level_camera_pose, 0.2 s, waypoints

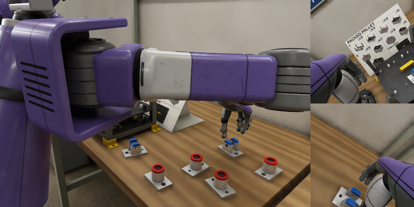R 258 372 711, -1 100 0, 87 0 49, 59, tips 15 10 124, 24 83 125, 6 84 125, -10 40 66. L -352 144 1005, 0 100 -1, -80 0 -60, 30, tips 15 -24 124, 23 -69 125, 6 -70 125, -10 -40 66. Base. Camera 451, 0 36 93, 100 0 0
R565593428499600500587500549059t500500500i500500500m500500500r500500500 L412536501500600499420500440030t500500500i500500500m500500500r500500500 B500500500

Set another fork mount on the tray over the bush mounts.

R564601428500600501587500549059 Lt500499500i500501500
